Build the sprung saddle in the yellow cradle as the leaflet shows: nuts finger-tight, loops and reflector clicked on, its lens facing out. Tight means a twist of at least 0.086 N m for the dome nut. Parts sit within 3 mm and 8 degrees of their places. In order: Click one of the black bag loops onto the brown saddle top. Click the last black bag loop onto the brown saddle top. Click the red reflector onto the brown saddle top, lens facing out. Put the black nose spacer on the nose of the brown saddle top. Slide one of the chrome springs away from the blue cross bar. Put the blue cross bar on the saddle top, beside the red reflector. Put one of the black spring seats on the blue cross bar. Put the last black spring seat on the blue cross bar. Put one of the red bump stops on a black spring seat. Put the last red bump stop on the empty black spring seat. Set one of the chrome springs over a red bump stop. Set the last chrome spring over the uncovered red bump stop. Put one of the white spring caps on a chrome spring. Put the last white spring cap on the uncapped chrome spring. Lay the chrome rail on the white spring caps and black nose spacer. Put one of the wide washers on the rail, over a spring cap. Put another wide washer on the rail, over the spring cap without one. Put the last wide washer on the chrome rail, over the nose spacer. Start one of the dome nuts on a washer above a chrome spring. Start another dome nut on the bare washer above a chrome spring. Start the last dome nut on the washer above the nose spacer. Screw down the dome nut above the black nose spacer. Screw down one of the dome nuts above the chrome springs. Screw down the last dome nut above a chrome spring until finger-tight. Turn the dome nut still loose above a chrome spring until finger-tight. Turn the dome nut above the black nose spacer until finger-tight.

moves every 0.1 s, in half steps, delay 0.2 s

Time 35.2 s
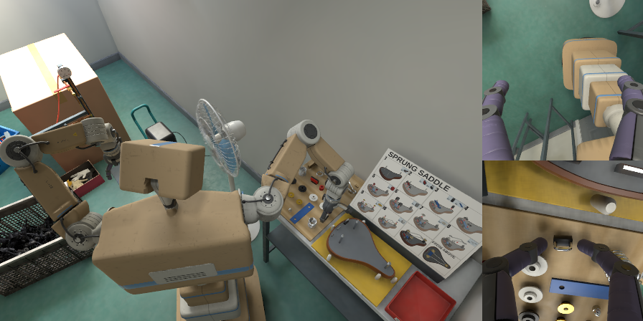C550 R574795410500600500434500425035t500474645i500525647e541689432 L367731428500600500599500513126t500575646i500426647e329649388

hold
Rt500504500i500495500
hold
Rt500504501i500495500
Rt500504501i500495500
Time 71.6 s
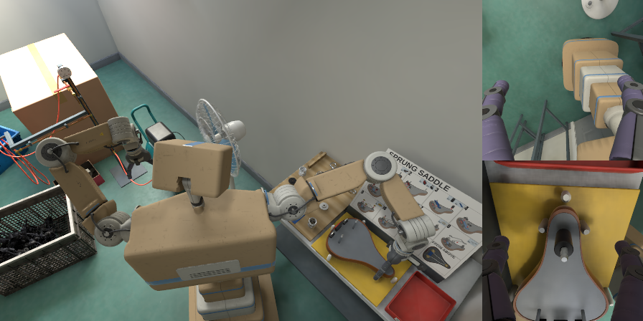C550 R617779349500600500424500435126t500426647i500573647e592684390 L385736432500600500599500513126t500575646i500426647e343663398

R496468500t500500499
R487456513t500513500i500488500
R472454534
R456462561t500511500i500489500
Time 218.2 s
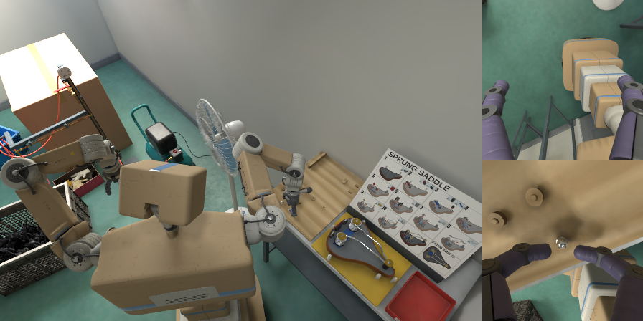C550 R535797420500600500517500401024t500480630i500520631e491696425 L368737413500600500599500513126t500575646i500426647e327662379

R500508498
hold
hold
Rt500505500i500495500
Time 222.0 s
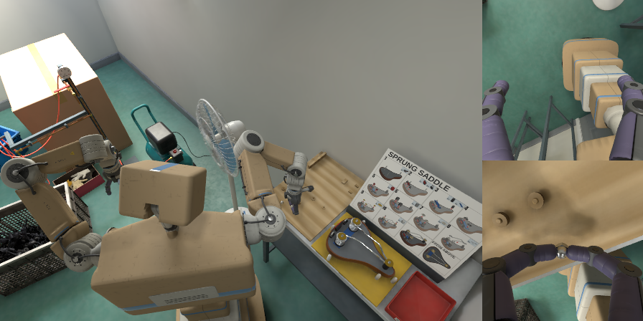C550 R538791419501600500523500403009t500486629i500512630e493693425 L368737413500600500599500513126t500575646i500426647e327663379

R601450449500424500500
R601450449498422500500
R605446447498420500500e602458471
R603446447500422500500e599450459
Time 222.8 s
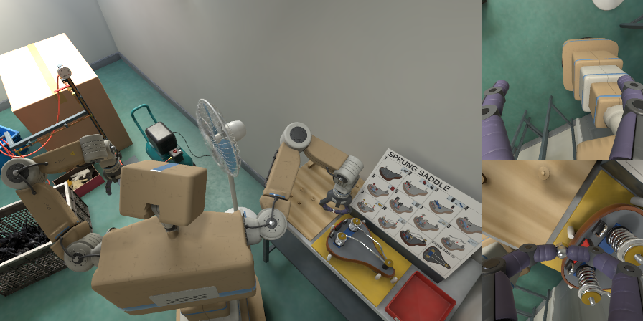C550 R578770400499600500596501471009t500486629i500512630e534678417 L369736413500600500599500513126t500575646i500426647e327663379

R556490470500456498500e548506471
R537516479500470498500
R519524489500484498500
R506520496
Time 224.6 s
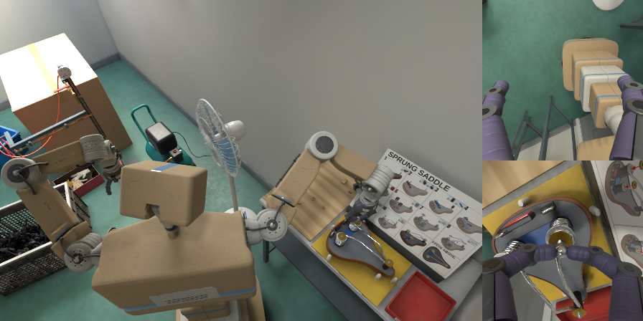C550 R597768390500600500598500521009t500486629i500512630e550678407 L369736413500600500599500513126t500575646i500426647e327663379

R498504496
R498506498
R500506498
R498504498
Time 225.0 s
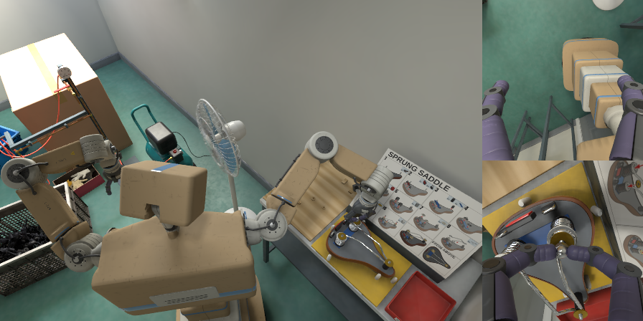C550 R597770390500600500598500521009t500486629i500512630e550679407 L368736413500600500599500513126t500575646i500426647e327663379

R498504498
hold
hold
R498498498500546500500
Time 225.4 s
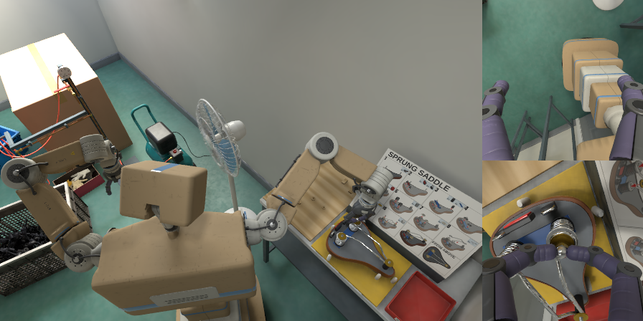C550 R597771390500600500598500521009t500486629i500511630e551680408 L368736413500600500599500513126t500575646i500426647e327663379

R500498498500594500500
R500498496500614500500
R498498496500614500500
R498498496500614500500e499474486
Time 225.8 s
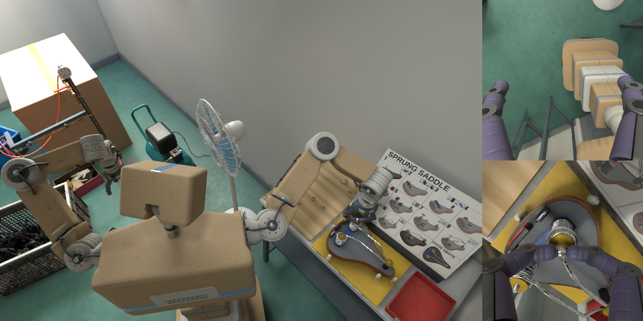C550 R597771390500600500598500478009t500486629i500511630e551678407 L368736413500600500599500513126t500575646i500426647e327663379

R498498496500612500500
R498498496500614500500
R498498496498616498500
R498498496498614498500e499476484
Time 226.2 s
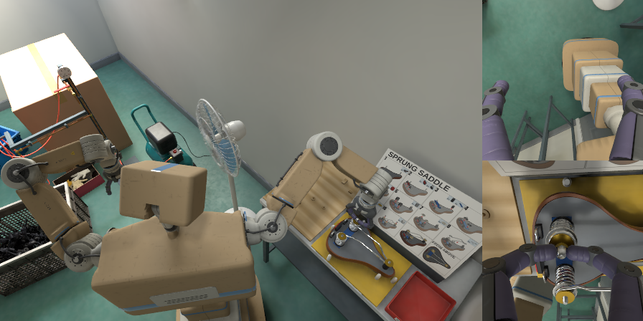C550 R597771390500600500548501413009t500486629i500511630e551673403 L369736413500600500599500513126t500575646i500426647e327663379

R496498496500616500500
R496498496500616500500
R496498496500616500500
R496498498500616500500
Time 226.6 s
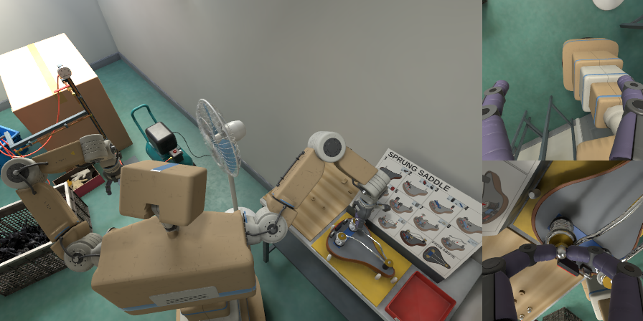C550 R596771390500600500477500403009t500486629i500511630e552668400 L368736413500600500599500513126t500575646i500426647e327663379

R496498498500614500500e504482478
R496498498500614500500
R496498498500616500500
R496498498500616500500
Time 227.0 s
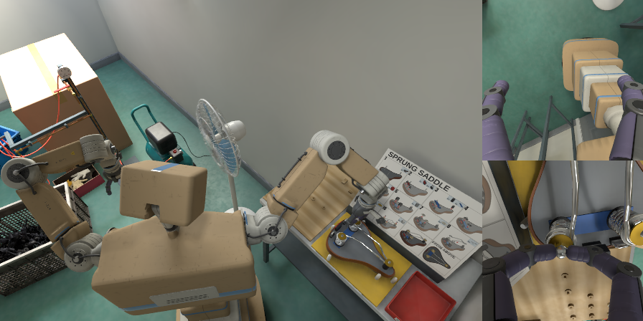C550 R596771390500600500408500461009t500486629i500511630e552664395 L369736413500600500599500513126t500575646i500426647e327663379

R496498498500616500500e508486473
R498498498500614500500
R498498498500614500500
R498498498500614500500e503498492
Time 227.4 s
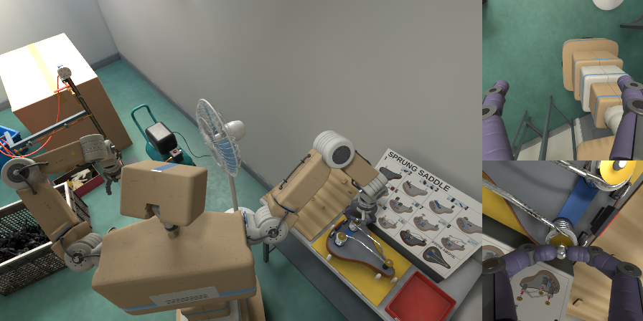C550 R596771390500600500406500534009t500486629i500511630e554661390 L369736413500600500599500513126t500575646i500426647e327663379

R498498498500612500500e500502504
R498498500500614500500e500504504
R500498498500614500500e500504504
R500498498500616500500
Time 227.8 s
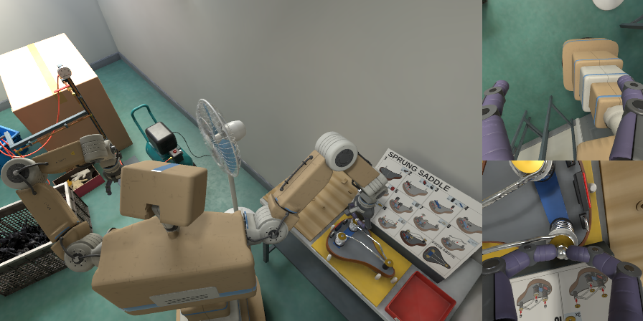C550 R596771390500600500472500596009t500486629i500511630e555660387 L369736413500600500599500513126t500575646i500426647e327663379

R500498498500606498500
R498498498500568498500
R498498498500526500500
hold
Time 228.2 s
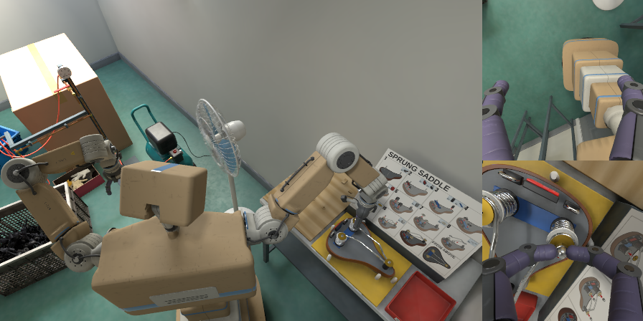C550 R597771390500600500548500588009t500486629i500511630e555659386 L368736413500600500599500513126t500575646i500426647e327663379

hold
Rt500504498i500494498
R498498496t500501499i500498499
Rt500499500i500501500
R496496496t500497500i500503500
R496478496500498500500t500495501i500505500
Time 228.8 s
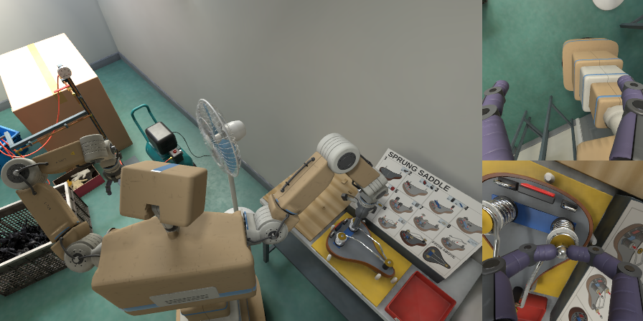C550 R597771390500600500552500585010t500486629i500512630e555659385 L369736413500600500599500513126t500575646i500426647e327663379

R492460501502490500500t500498500i500502500
R473462514502462500500t500496500i500505500
R450478530500434500500
R435498541500410500500
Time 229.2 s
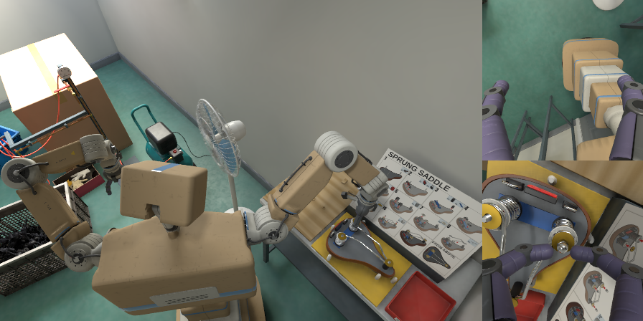C550 R595766391500600500547500588017t500482630i500516630e553657384 L369736413500600500599500513126t500575646i500426647e327663379

R429512543500400500500
R427518543500398500500e453504549
R427518541500398500500e451506546
R425518543500396502500e447510546
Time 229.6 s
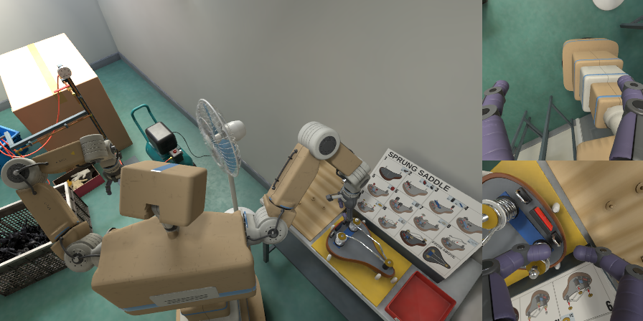C550 R582767400500600500483500598024t500479630i500519630e543655394 L368737413500600500599500513126t500575646i500426647e327663379

R425518543500398502500e445512544
R425518543500398500500e443514542
R425518545500396500500
R425516545500396502500
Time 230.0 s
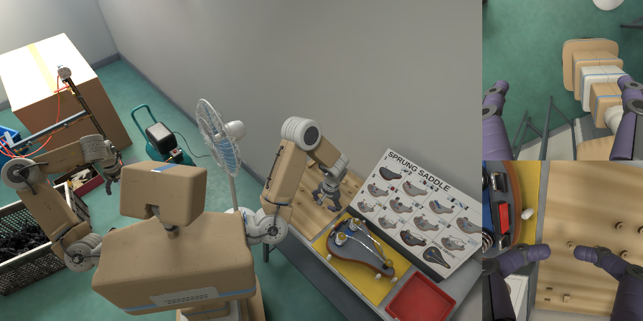C550 R566772410500600500419500559024t500479630i500520630e532656403 L368736413500600500599500513126t500575646i500426647e327663379

R425518545500396502500
R427518543502398502500
R427518543502396502500e418536534
R427516543502398500500e402550535
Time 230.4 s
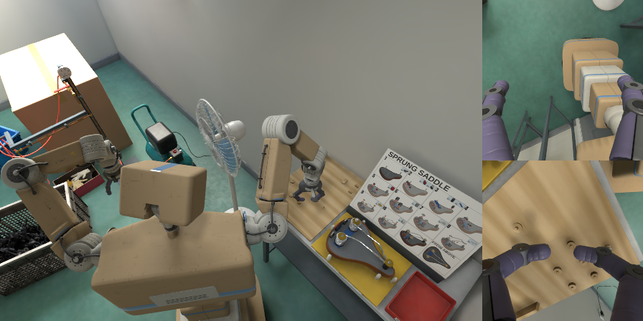C550 R552776418500600499400500496024t500479630i500520630e518660411 L368736413500600500599500513126t500575646i500426647e327663379

R427518545500398500500e398558529
R425518545500398502500e415548516
R427520543500396502500
R433518541502404502500
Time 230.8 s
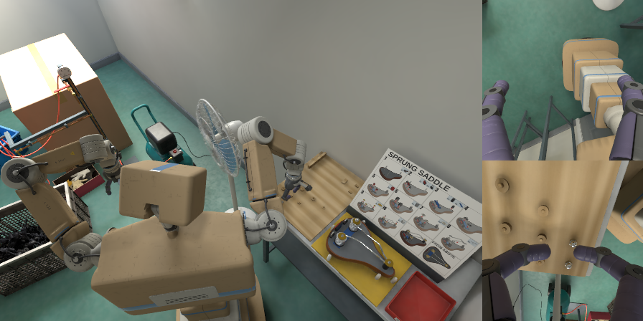C550 R534781430501600499439500421024t500479630i500520630e499670418 L368737413500600500599500513126t500575646i500426647e327663379

R437520538502412502500
R456530527502436502500
R471542516500456502500
R486538507502480500500
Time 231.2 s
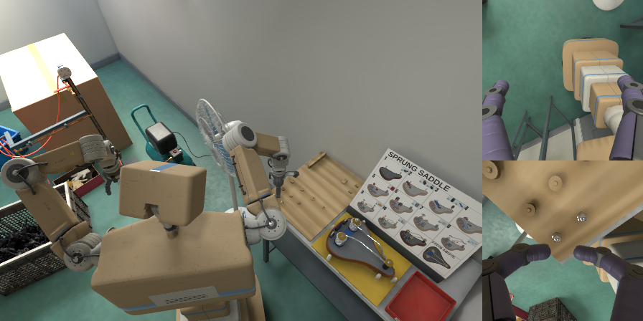C550 R520786439500600500502500400024t500479630i500520630e485677419 L368736413500600500599500513126t500575646i500426647e327663379

R496528502502494500500
R500514498
hold
hold
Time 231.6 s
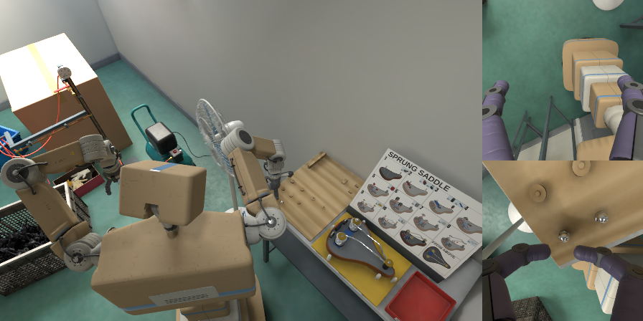C550 R517793440500600499516499401024t500479630i500520630e483684421 L368737413500600500599500513126t500575646i500426647e327663379

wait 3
R504498498
hold
R504498498
hold
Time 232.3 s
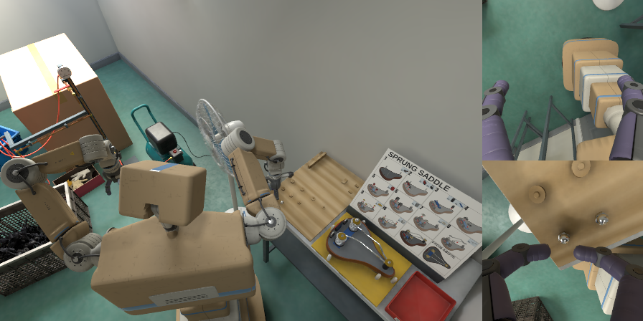C550 R518794440500600500515500401024t500479630i500520630e483685421 L368737413500600500599500513126t500575646i500426647e327663379

hold
R502512496500498500500
R502528496
R502532496500498500500
R502526498
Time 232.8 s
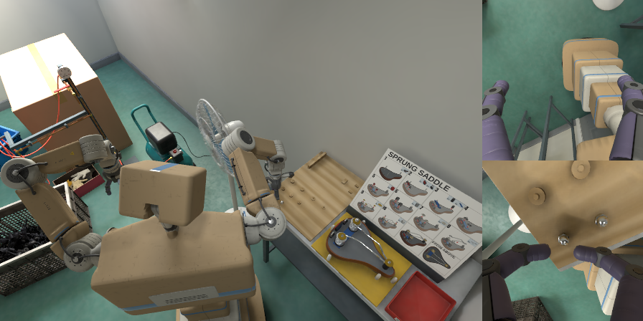C550 R518794440500600500515500401024t500479630i500520630e484686421 L368737413500600500599500513126t500575646i500426647e327663379

R500514498
hold
hold
Rt500500501
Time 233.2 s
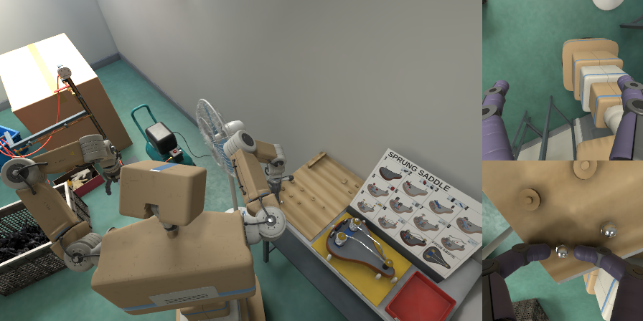C550 R518801440500600499517499401024t500479629i500520630e485690423 L368737413500600500599500513126t500575646i500426647e327663379

Rt500505501i500496501
hold
Rt500505500i500495500
Rt500503500i500495500
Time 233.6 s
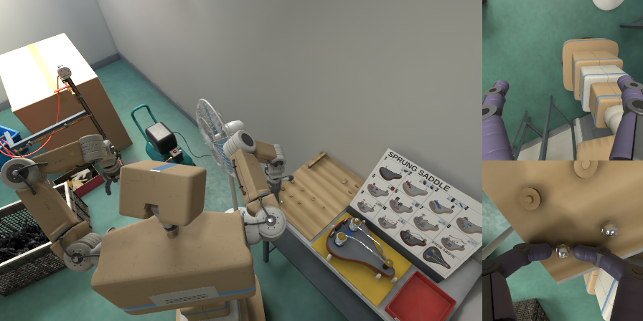C550 R518801440500600500517500401020t500482630i500518631e485690423 L368737413500600500599500513126t500575646i500426647e327663379

Rt500503500i500495500
Ri500495500
Rt500499499i500498499
Rt500501498i500495497
Rt500504497i500492495
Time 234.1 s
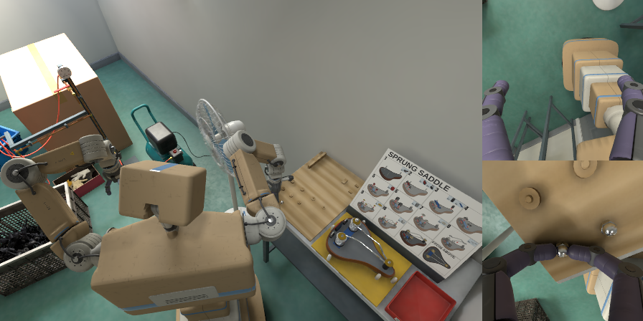C550 R518800440500600500517500401011t500486630i500513631e485690423 L368737413500600500599500513126t500575646i500426647e327663379

R502498498
Rt500506497i500492496
R502494498t500506498
hold
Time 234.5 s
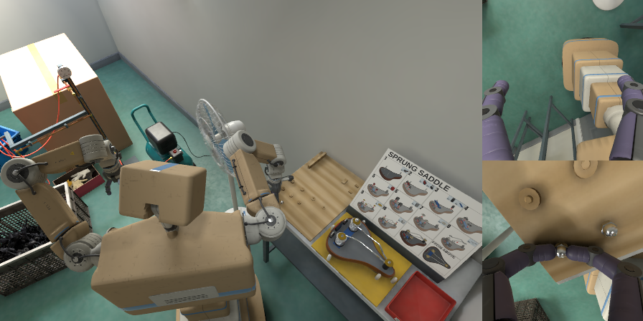C550 R518801440500600500517500401009t500485629i500511630e485690423 L368737413500600500599500513126t500575646i500426647e327663379

R500492498e504492500
R500490498
R500486498
R500488498
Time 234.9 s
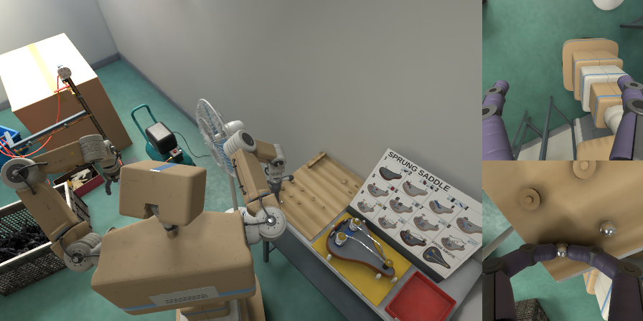C550 R518800440500600500517500401009t500486629i500512630e485690423 L368737413500600500599500513126t500575646i500426647e327663379

R500492498
hold
hold
R504478496500498500500
R509456489500494500500
